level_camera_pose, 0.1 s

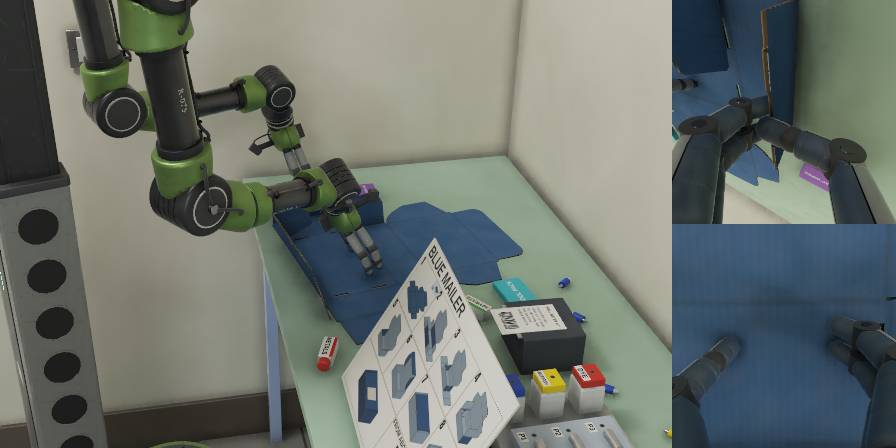R 53 1021 1711, 37 92 13, 42 -5 -90, 76, tips 0 -48 146, 12 46 147, -12 46 147. L -72 973 1929, 34 89 -32, -24 41 88, 0, tips 0 -12 130, 12 -16 147, -12 -15 146. Base. Camera 1043, 0 48 87, 100 0 0
R513755678537592513542495410076t500500500i500500500m500500500 L482743732534589468476541588000t500500500i500500500m500500500 B500500500

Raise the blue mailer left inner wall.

R513759677536592512543495410061t500498501i500501500m500486501 L481747732533589469476539589000t500503504i500522490m500520491
